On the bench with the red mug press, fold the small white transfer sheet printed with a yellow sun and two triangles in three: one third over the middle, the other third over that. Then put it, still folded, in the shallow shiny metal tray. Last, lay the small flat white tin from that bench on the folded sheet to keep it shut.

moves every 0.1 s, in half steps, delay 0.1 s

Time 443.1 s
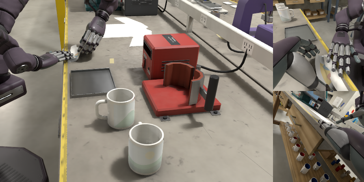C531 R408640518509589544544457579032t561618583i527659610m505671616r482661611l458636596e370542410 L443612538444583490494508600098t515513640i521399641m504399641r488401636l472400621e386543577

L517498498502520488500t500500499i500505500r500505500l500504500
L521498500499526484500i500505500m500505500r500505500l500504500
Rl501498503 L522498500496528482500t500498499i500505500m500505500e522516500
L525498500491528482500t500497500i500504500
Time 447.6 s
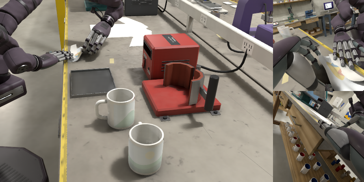C531 R408640518509589544544457579032t561618583i527659610m505671616r482661611l459636596e370542410 L449616538451583473507534594063t515507640i521409641m504450641r488408636l472406621e391559585

L491492495516498513500
L492492498516498513500
L492492498516498513500
L489494499516498513500e509478482
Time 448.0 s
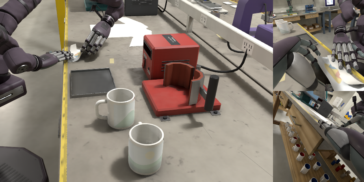C531 R408640518509589544544457579032t561618583i527659610m505671616r482661611l458636596e370542410 L447615537444581480504526596063t515507640i521409641m504450641r488408636l472406621e392555582

L488494498515496515500
L486494497515494515500
L486494497515494515500
L484494496511494513500
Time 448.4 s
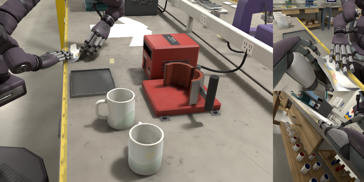C531 R408640518509589544544457579032t561618583i527659610m505671616r482661611l459636596e370542410 L446615537439578485500518598063t515507640i521409641m504450641r488408636l472406621e393552580

L484494496511494510500
L484494496508494506500
L488496498506496505500
Rl501498503
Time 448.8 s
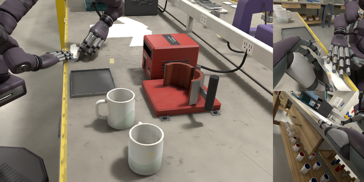C531 R408640518509589544544457579032t561618583i527659610m505671616r482661611l459636596e370542410 L443614537435575488496513599063t515507640i521409641m504450641r488408636l472406621e392549579

hold
L496498500
hold
hold
Rr498488511
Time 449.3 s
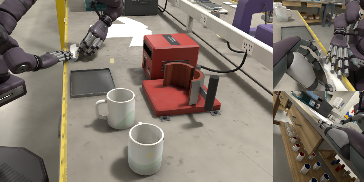C531 R408640518509589544544457579032t561618583i527659610m505671616r482661611l459636596e370542410 L443614537434574488495512599063t515507640i521409641m504450641r488408636l472406621e392549579

hold
L496498498500498500500
L495500497
Rr498488512l500497503 L490500497499498502500
L486502497498496504500
L482504495497496501500
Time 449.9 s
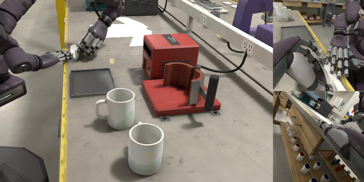C531 R408640518509589544544457579032t561618583i527659610m505671616r482661611l459636596e370542410 L442614537434574487494512599063t515507640i521409641m504450641r488408636l472406621e391549579

L478504495
L480504496497498492500
L481502497499500488500
L485502499499500484500
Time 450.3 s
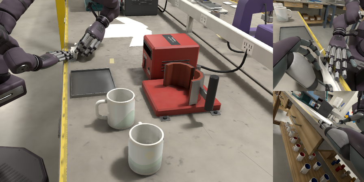C531 R408640518508589544544457579032t561618583i527659610m505671616r482661611l459636596e370542410 L439615536436575485493513599062t516507640i521409641m504450641r488408636l472406621e388547579

L488502498500500482500
L489500499500500482500
L492498498501500485500
L494498499499500488500
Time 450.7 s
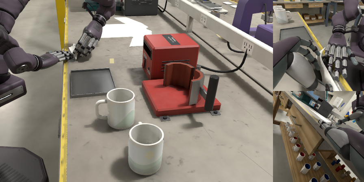C531 R408640518508589544544457579032t561618583i527659610m505671616r482661611l459636596e370542410 L438615536442580486494513599062t516507640i521409641m504450641r488408636l472406621e384544578

Rl500497503 L496498498500500491500
hold
hold
hold
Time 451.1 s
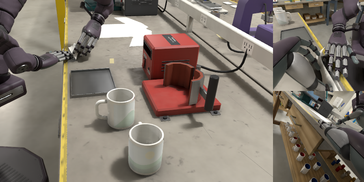C531 R408640518508589544544457579032t561618583i527659610m505671616r481661611l459636596e370542410 L438615536445583486495514599063t516507640i521409641m504450641r488408636l472406621e383542578

hold
Rl499498503 L496498500501500498500
L494500499500500496500
L492500498502498492500
Rr499488512l500497503 L492502498501498489500e484482492
Rl500498502 L490502497502500488500
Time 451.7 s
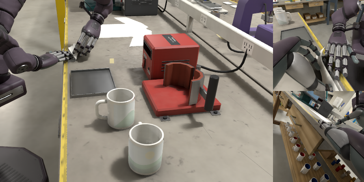C531 R408640518508589544544457579032t561618583i527659610m505671616r481661611l458637596e370542410 L437615536448584486495513599063t516507640i521409641m504450641r488408636l472406621e381541577

Rl500497502 L489504499501500485500
L488504498502500483500
L488502498503500481500
L489502499503500481500
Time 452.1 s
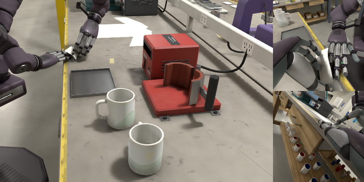C531 R408640518508589544544457579032t561618583i527659610m505671616r481661611l458636596e370542410 L436616536454588487495513599063t515507640i521408641m504450641r488408636l472406621e377537576

Rl500498503 L489504499503500481500
Rr500488512 L491504500504500484500
L491504500503500486500
Rl501497503 L494504499504500488500
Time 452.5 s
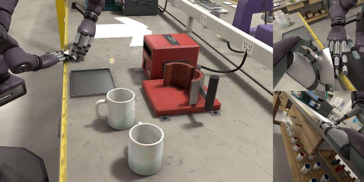C531 R408640518508589544544457579032t561618583i527659610m505671616r482661611l458636596e370542410 L435617536463592488496512599063t515507640i521408641m504450641r488408636l472406621e372534574

L496502500502500492500
hold
L497500501502500496500
hold
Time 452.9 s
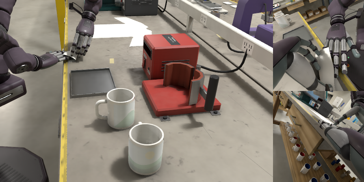C531 R408640518508589544544457579032t561618583i527659610m505671616r482661611l459636596e370542410 L435617536467594489497511599063t515507640i521407641m504450641r488408636l472406621e370534574

hold
Rl500498503 L498500499
Rr499488512 L498500499
hold
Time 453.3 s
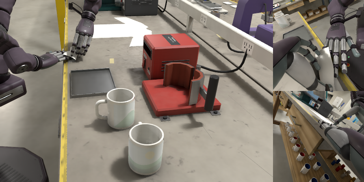C531 R408640518508589544544457579032t561618583i527659610m505671616r482661611l459636596e370542410 L435617536467594489497511599063t515507640i521407641m504450641r488408636l472406621e370533574

hold
L498498499501498498500
Rl500497503 L498498499502496496500
L497498501503494495500
L497500501504494493500
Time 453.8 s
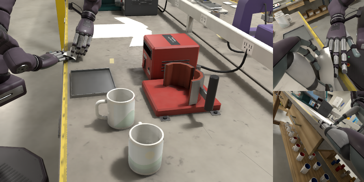C531 R408640518509589544544457579032t561618583i527659610m505671616r482661611l459636596e370542410 L435617536468594489496510599063t515507640i521407641m504450641r488408636l472406621e369533573

L497500501502492492500
L498500499502492492500e481488488
L498500499503492490500
L498500499505492491500
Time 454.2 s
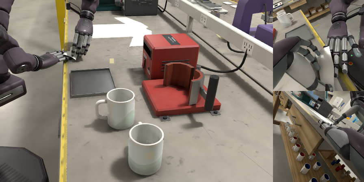C531 R408640518509589544544457579032t561618583i527659610m505671616r482661611l459636596e370542410 L435617536472595489492509599063t515507640i521408641m504450641r488408636l472406621e366531572

L498498499506492489500
L498498499506492489500
L498498499504492488500
L498498499499502502500
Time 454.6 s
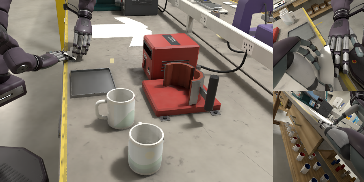C531 R408640518508589544544457579032t561618583i527659610m505671616r482661611l459636596e370542410 L435618536477597490489507599063t515507640i521408641m504450641r488408636l472406621e363530571

hold
Rr499488512
L498500499
hold
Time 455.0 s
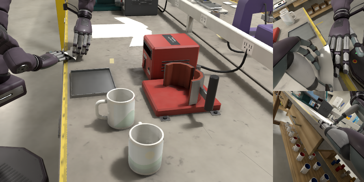C531 R408640518509589544544457579032t561618583i527659610m505671616r482661611l459636596e370542410 L435617536476597490490508599063t515507640i521408641m504450641r488408636l472406621e364530571

hold
L498498499501500498500
hold
L496500498503500495500
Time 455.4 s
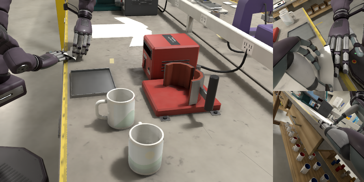C531 R408640518509589544544457579032t561618583i527659610m505671616r482661611l459636596e370542410 L435618536476597490490508599063t515507640i521408641m504450641r488408636l472406621e364530571

L496502498504500493500
L495502497505500491500
L495502497506500489500
L495502497506500489500
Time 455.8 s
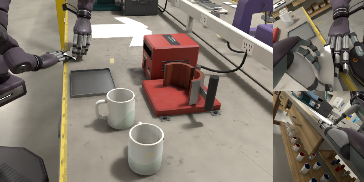C531 R408640518508589544544457579032t561618583i527659610m505671616r482661611l459636596e370542410 L435618536480598492490506599063t515507640i521408641m504450641r488408636l472406621e362529570

L496502498508498489500
L498502499507496490500
L498502499507494490500
L499502497505492491500
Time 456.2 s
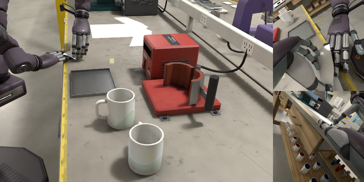C531 R408640518508589544544457579032t561618583i527659610m505671616r482661611l459636596e370542410 L435618536485599495489503599063t515507640i521408641m504450641r488408636l472406621e358529570

L499502497505492491500
L501500498504490493500
L501500498504490493500
L501498498504490493500
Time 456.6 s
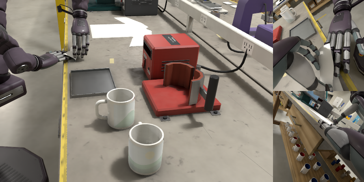C531 R408640518509589544544457579032t561618583i527659610m505671617r482661611l459636596e370542410 L435619536489599497485502599063t515507640i521408641m504450641r488408636l472406621e356528569

L501500498503492495500
L501498498502494496500
L498498499499502502500
hold
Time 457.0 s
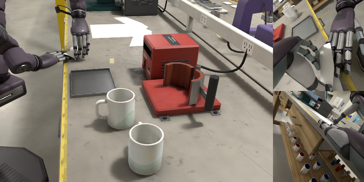C531 R408640518508589544544457579032t561618583i527659610m505671617r482661611l459636596e370542410 L436619536492600498481501598063t515507640i521408641m504450641r488408636l472406621e354528569

hold
hold
hold
Rr499488511 L498500499498498499500
